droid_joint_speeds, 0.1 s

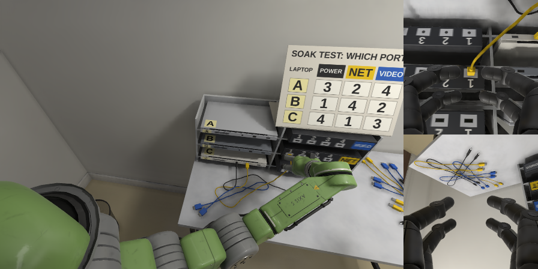R joints 47 8 49 97 73 -138 -50, 498 -520 1110, 70 -26 -66, 34 94 0, 45, tips 18 -30 146, 18 31 146, -18 31 146, -18 -31 147. L joints -41 31 29 52 -9 -98 -9, 678 -114 968, 73 20 -66, -26 97 0, 24, tips 18 20 131, 18 -20 131, -18 -20 131, -18 20 131. Torso joints 661. Base. Head 25 41. Camera 110 32 1516, 68 32 -66, 42 -91 0

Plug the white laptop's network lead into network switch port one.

[0.00, 0.00, 0.00, 0.00, 0.00, 0.00, 0.00, 0.65, 0.000, 0.000, 0.000, 0.000, 0.000, 0.000, 0.000, 0.000, 0.000, 0.000, 0.000, 0.000, 0.01, 0.03, -0.06, -0.04, -0.09, 0.11, 0.01, 0.81, 0.000, 0.000, 0.000, 0.000, 0.000, 0.000, 0.000, 0.000, 0.000, 0.000, 0.000, 0.000, 0.000, 0.000, 0.000, 0.00, 0.00, 0.00]
